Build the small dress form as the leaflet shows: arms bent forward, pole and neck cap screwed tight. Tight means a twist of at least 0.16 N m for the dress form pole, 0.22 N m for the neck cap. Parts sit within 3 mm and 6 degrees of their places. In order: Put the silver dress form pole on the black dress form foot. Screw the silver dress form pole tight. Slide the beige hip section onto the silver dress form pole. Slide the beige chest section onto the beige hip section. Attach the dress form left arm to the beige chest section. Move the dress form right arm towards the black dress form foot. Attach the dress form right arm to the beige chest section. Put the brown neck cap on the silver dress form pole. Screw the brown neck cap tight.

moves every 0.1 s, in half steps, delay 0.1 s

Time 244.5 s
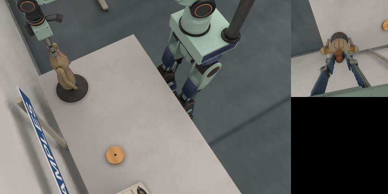C564 R398738422500600500546500411035e481661449

R500500500500578500500
R500500500500580500500
R500500500500580500500
R500500500500580500500
R500500500500580500500
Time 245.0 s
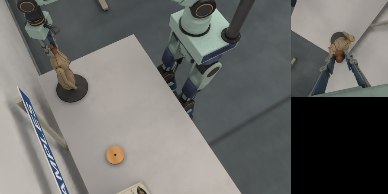C564 R398738422500600500473500404035e482660446

R500500500500580500500
R500500500500580500500
R500500500498580501500
R500500500498580501500
R500500500500580500500
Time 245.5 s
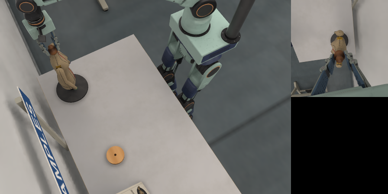C564 R398738422500600500415500448035e483660443

R500500500500580500500
R500500500498580501500
R500500500498578501500
R500500500500578500500
R500500500500580500500
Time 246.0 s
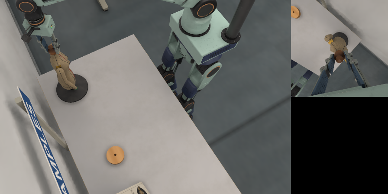C564 R398738422500600500402500520035e484660440

R500500500500580500500
R500500500500580500500
R500500500500562500500
R500500500500530500500
hold
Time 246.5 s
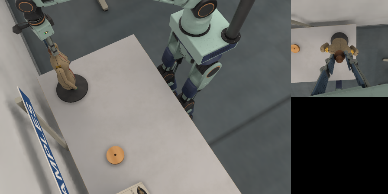C564 R398738422500600500438500578035e484661437

hold
R500500500500500500519
hold
hold
hold
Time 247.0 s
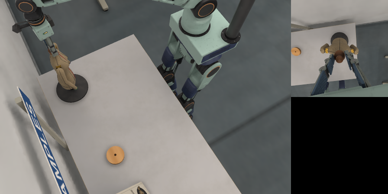C564 R398738422500600500440500580044e484661437

hold
hold
R500500500500474500500
R500500500500426500500
R500500500500392500500
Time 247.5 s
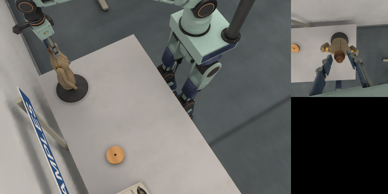C564 R398738422500600500429500571054e484661437

R500500500500380500500
R498500501501380502500
R500500500500380500500
R502500499500380500500
R500500500500382500500
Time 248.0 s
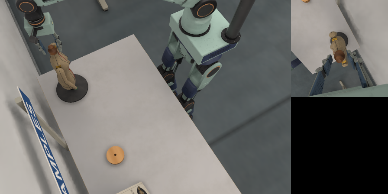C564 R398738422499600500405499468054e484660441

R500500500500382500500
R500500500500382500500
R500500500501380502500
R500500500501380502500
R500500500500380500500
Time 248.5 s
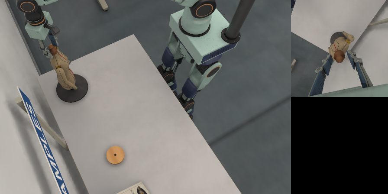C564 R398738422499600500488499401054e483660445

R500502500502382499500
R500502503502406499500
R500500500500454500500
hold
hold
